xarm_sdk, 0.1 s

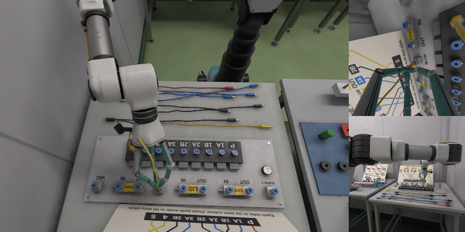R 703 -438 94, 65 5 -76, -54 74 -41, 0, tips 0 -4 199, 0 4 198, -4 4 200. Base. Camera 762 -381 654, -43 0 -90, 3 100 -1
arm.set_servo_cartesian([703.3, -437.9, 93.8, -151.7, 30.5, -128.5])
arm.set_gripper_position(0)
arm.move_thumb(0.0, -3.7, 199.0)
arm.move_index(0.0, 3.6, 198.4)
arm.move_middle(-4.1, 3.8, 199.7)
base.move(0.0, 0.0, 0.0)

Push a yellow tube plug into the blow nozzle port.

arm.set_servo_cartesian([702.7, -438.3, 95.1, -151.6, 30.6, -128.5])
arm.move_thumb(0.0, -10.8, 197.0)
arm.move_index(6.5, 4.1, 195.9)
arm.move_middle(-6.6, 3.3, 195.7)
